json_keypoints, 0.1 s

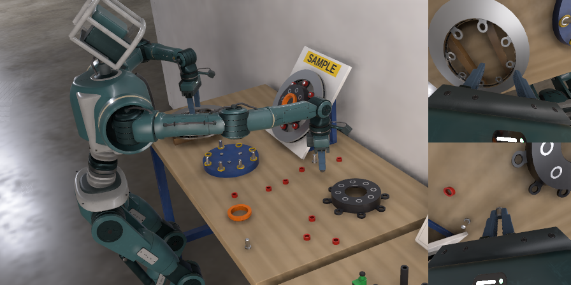R 628 -307 46, 0 0 -100, -41 -91 0, 11. L 350 213 126, 1 0 -100, -55 -84 0, 62. Base. Camera -75 -1711 968, 22 86 -45, 94 -30 -13
{"right": {"points": [627.9, -306.2, 166.1, 634.8, -292.7, 46.1, 622.1, -320.7, 46.2]}, "left": {"points": [349.5, 213.4, 246.5, 327.8, 178.9, 126.3, 372.8, 247.8, 126.6]}, "base": [0.0, 0.0, 0.000]}

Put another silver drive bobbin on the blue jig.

{"right": {"points": [603.0, -265.5, 183.0, 608.1, -253.2, 62.9, 599.0, -278.6, 63.0]}, "left": {"points": [349.4, 213.4, 246.6, 327.8, 178.9, 126.5, 372.7, 247.8, 126.8]}, "base": [-0.3, -0.1, 0.000]}
